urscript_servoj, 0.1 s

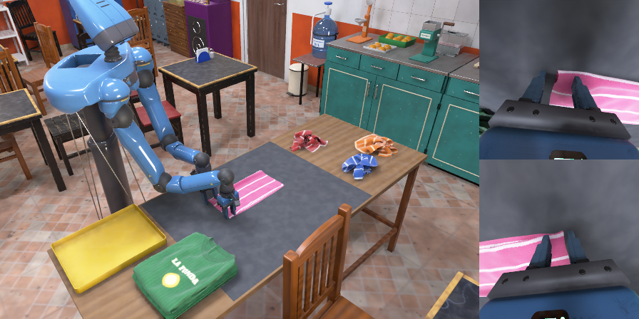R joints 13 17 93 1 -110 -143, 525 -316 813, 2 1 -100, -76 -65 -2, 33. L joints -51 26 79 -1 -95 1, 430 -209 815, 13 -13 -98, 76 65 1, 53. Torso joints 630. Base. Camera 617 -1591 1981, -2 83 -56, 100 0 -3
servoj([0.2318, 0.3023, 1.6262, 0.0195, -1.9120, -2.5019]) # right
rq_move(165) # right
servoj([-0.8875, 0.4614, 1.3761, -0.0164, -1.6568, 0.0205]) # left
rq_move(112) # left
set_torso([0.630])
set_base([0.000, 0.000, 0.0000])

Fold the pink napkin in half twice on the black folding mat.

servoj([0.2312, 0.3030, 1.6169, 0.0144, -1.9102, -2.5025]) # right
rq_move(166) # right
servoj([-0.8824, 0.4622, 1.3646, -0.0087, -1.6531, 0.0187]) # left
rq_move(164) # left
set_base([0.000, 0.000, 0.0005])
